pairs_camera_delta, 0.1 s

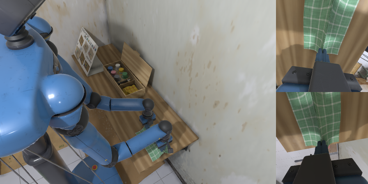R 145 342 1137, 2 70 71, 87 -35 33, 3. L 61 232 1248, 1 71 71, -88 35 -33, 3. Base. Camera 1900, -1 -71 -71

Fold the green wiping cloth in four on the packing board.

R: position x=+24 y=-33 z=-15 rotation rx=-0.2 ry=-0.1 rz=+0.1 grip=+2 | L: position x=+23 y=-33 z=-14 rotation rx=+0.1 ry=-0.2 rz=+0.1 grip=+2 | base forward=+0 left=+0 turn_left=+0.0
